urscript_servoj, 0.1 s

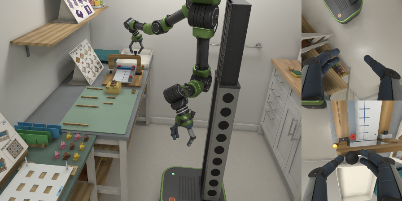R joints 40 51 40 -26 -113 -50, 534 -653 222, 10 0 -100, 99 8 10, 38, tips 0 -28 146, 12 27 147, -12 27 147. L joints 65 -17 124 -38 -97 -112, 139 489 166, 0 -6 -100, -78 62 -4, 59, tips 0 39 145, 12 -37 147, -12 -38 146. Torso joints 816. Base. Camera 202 1615 949, 8 -89 -46, -99 -10 3
servoj([0.7051, 0.8838, 0.6904, -0.4555, -1.9795, -0.8780]) # right
rq_move(178) # right
set_thumb([0.000, -0.028, 0.146]) # right
set_index([0.012, 0.027, 0.147]) # right
set_middle([-0.012, 0.027, 0.147]) # right
servoj([1.1285, -0.3003, 2.1648, -0.6577, -1.7014, -1.9576]) # left
rq_move(135) # left
set_thumb([0.000, 0.039, 0.145]) # left
set_index([0.012, -0.037, 0.147]) # left
set_middle([-0.012, -0.038, 0.146]) # left
set_torso([0.816])
set_base([0.000, 0.000, 0.0000])

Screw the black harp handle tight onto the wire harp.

servoj([0.6886, 0.7891, 0.8707, -0.5894, -1.8141, -1.3542]) # right
set_index([0.012, -0.038, 0.147]) # left
set_middle([-0.012, -0.037, 0.146]) # left
set_base([0.000, 0.000, 0.0002])
